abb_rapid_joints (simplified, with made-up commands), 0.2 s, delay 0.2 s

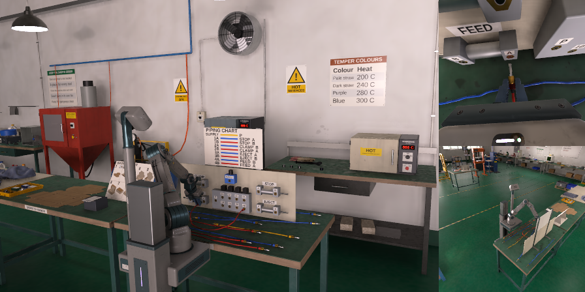R joints -63 39 -47 109 40 19 -4, 596 221 886, 50 -1 -87, -2 -100 0, 14. Torso joints 455. Base. Camera -1316 -1062 1625, 85 50 -16, 50 -87 -3
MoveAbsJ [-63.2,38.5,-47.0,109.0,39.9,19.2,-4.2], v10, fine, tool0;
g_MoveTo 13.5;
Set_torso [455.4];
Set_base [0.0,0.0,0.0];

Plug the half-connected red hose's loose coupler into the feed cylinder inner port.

MoveAbsJ [-62.8,38.8,-47.4,108.3,39.8,19.4,-3.9], v40, fine, tool0;
g_MoveTo 0.2;
Set_base [-0.1,0.0,0.0];
